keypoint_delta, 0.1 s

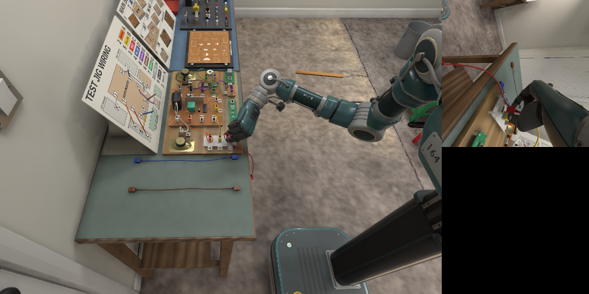R 38 714 541, -72 69 -5, 2 -5 -100, 4, tips 15 32 124, 16 58 125, 7 45 63, -10 43 56, -22 42 51. Base. Camera 1550, 1 82 57, 100 -1 0

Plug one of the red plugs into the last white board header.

R503500504501499496501499505t501514496i502487495m500500500r500500500l500500500 B500500500
